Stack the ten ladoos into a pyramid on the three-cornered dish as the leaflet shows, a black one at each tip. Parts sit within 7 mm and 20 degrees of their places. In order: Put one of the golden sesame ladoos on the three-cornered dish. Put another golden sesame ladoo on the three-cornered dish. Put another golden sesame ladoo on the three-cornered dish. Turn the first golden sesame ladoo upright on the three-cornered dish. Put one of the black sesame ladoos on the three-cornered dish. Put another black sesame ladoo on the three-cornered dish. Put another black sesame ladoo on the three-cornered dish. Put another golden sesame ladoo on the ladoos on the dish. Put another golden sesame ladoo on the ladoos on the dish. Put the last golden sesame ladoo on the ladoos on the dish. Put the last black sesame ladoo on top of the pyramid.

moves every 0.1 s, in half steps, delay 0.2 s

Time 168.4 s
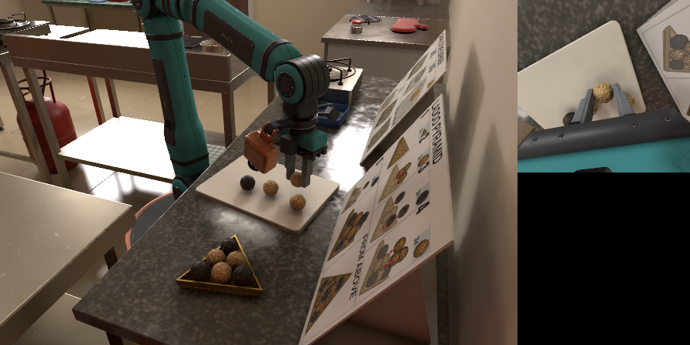C532 R523620434500600500569500428034

R458460443
R448474430
R444480425
R442488424
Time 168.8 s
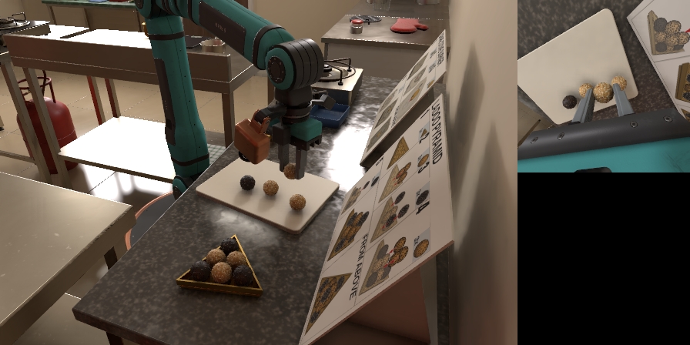C532 R518612427501600500570500428034

R442490424
R442494424
R445496423
R444496425
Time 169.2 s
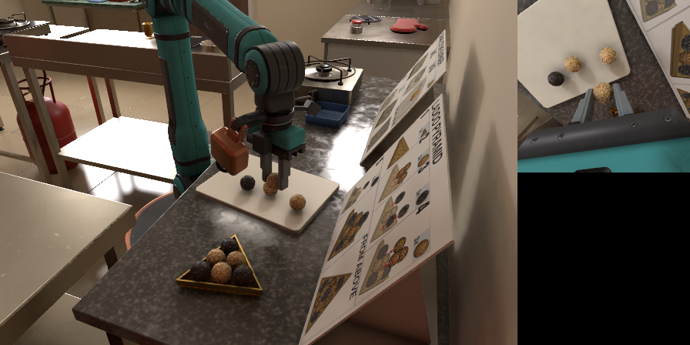C532 R508610414501600501570500428034

R444498425
R443500427
R443502427
R443504427
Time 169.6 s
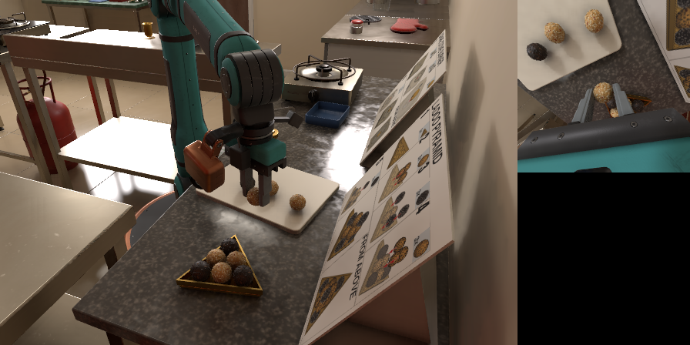C532 R499609400501600500570500428034

R441504425
R444506428
R449508431
R458512443
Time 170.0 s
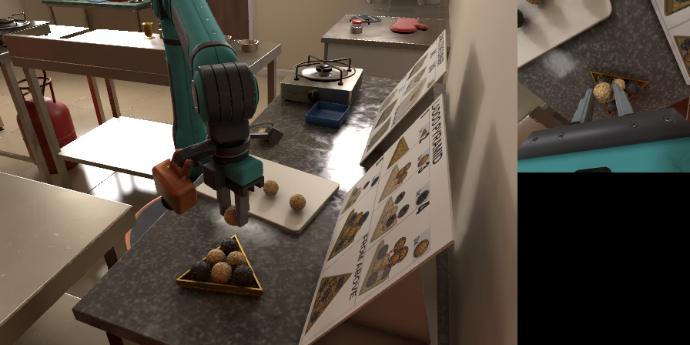C532 R489610387501600501570500428034

R465514453
R476518469
R486524482
R493526492
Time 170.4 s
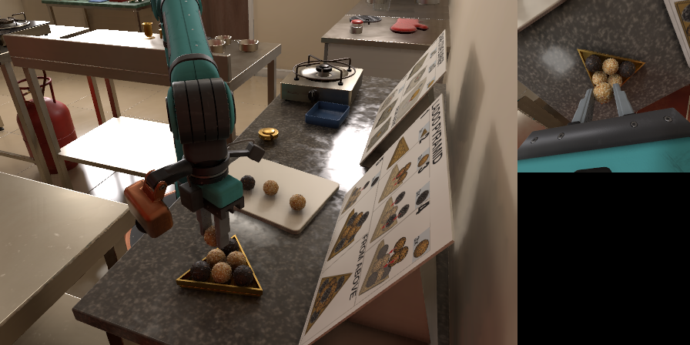C532 R482613377500600500570500428034

R498526499
R500522500
R502518501
R500514500
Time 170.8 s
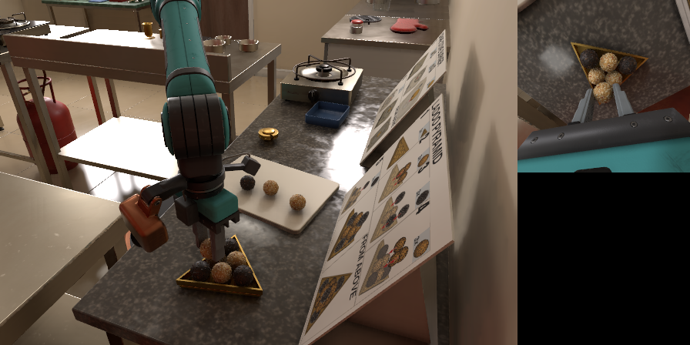C532 R480617375500600500569500428034

R499510502
hold
hold
hold
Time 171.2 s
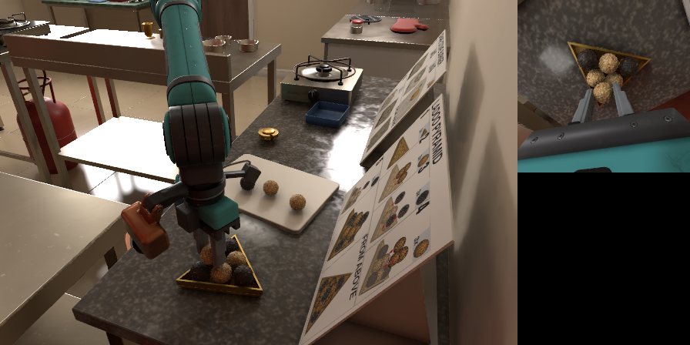C532 R480620375500600500569500428034

R500498503
R500500503500500500514
R500500503500500500510
hold
hold
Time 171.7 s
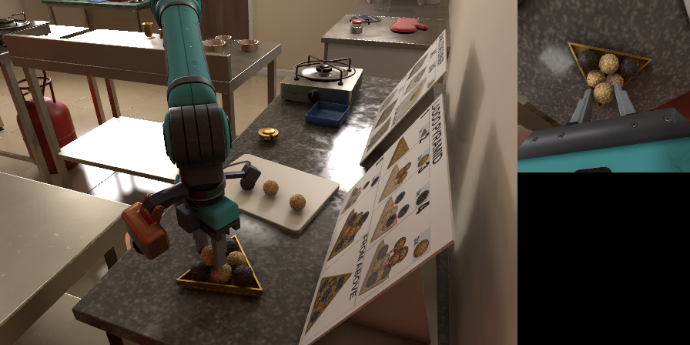C532 R480621375500600500569500428047

hold
R500494500
R500488500
R502482501
R500476503
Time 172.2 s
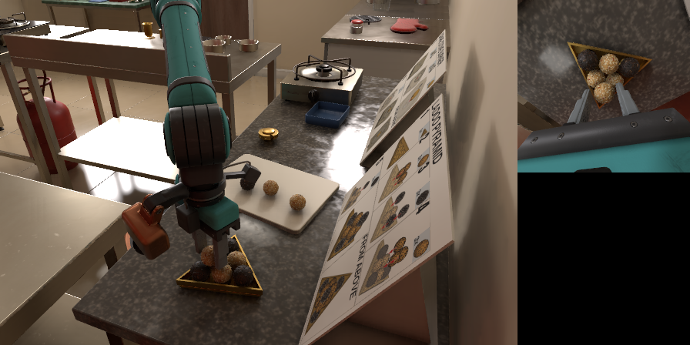C532 R480620375500600500569500428044

R500472503
R500468503
R500466503
R499470502
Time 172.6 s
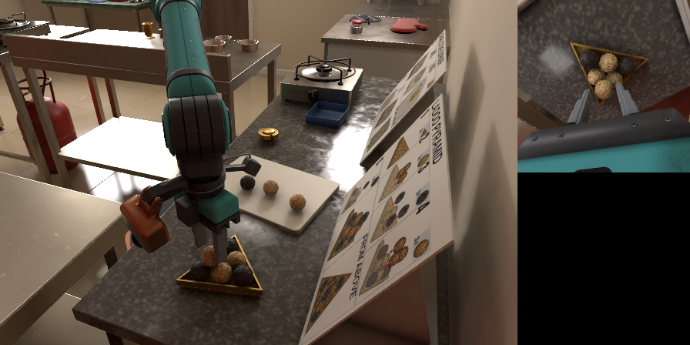C532 R481617375500600500569500428044

R499478502
hold
hold
hold
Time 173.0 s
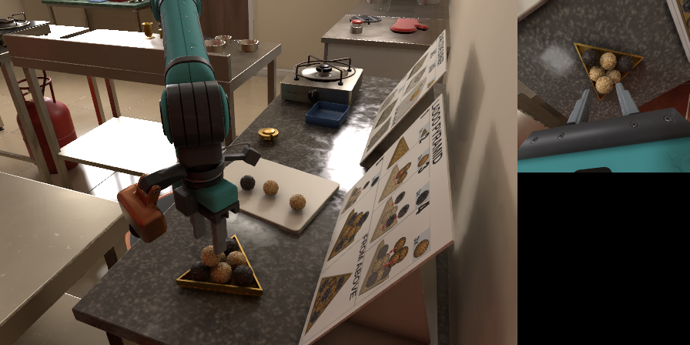C532 R480612375500600500569500428044

hold
R509494512498498499500
R517488523498494499506
R531486539500490500500
R540486550500486500500
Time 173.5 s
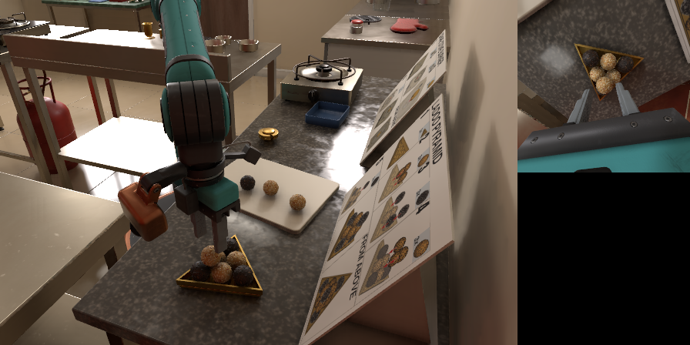C532 R481612376500600500570500429044

R553490563500480500500
R564492571500474500500
R570494576500470500500
R572498577500466500500
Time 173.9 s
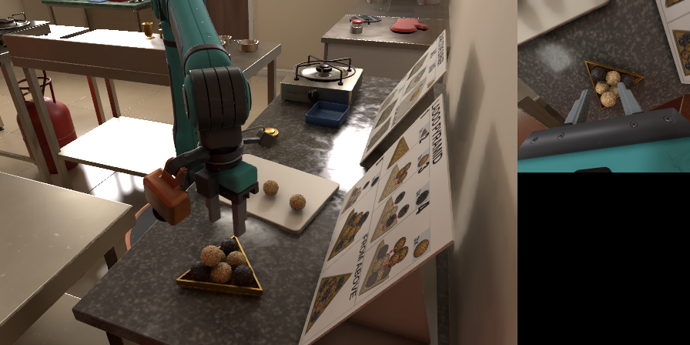C532 R489610385500600500576500435050

R571502582500464500500
R572504584501462498500
R573508583501462498500
R574512581501464498500
